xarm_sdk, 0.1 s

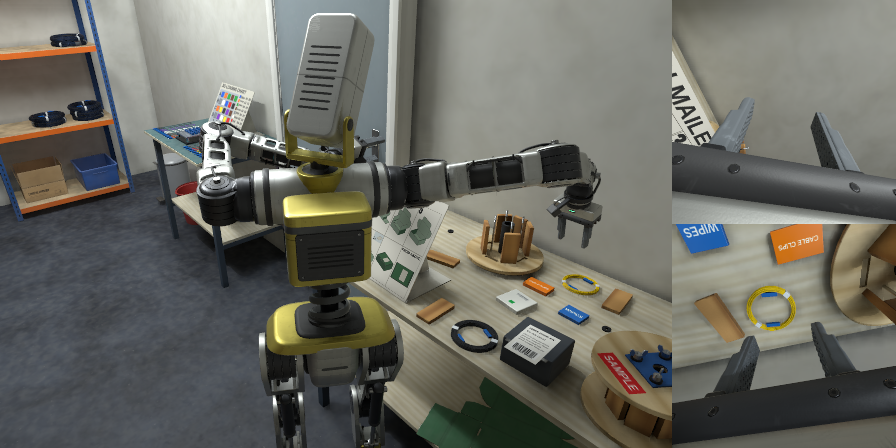R 131 -710 965, 10 -17 -98, 86 50 0, 57. L 406 -205 1170, 50 -87 0, -37 -21 91, 62. Base. Camera -932 86 1620, 88 -11 -46, -13 -99 -2
right.set_servo_cartesian([131.3, -709.9, 965.1, 179.9, 11.5, 120.2])
right.set_gripper_position(441)
left.set_servo_cartesian([405.7, -204.9, 1169.8, 90.0, -25.1, 29.8])
left.set_gripper_position(481)
base.move(0.0, 0.0, 0.0)

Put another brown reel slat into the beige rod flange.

right.set_servo_cartesian([106.4, -727.6, 945.0, 180.1, 13.5, 121.8])
right.set_gripper_position(472)
left.set_servo_cartesian([405.8, -205.0, 1169.8, 90.0, -25.1, 29.8])
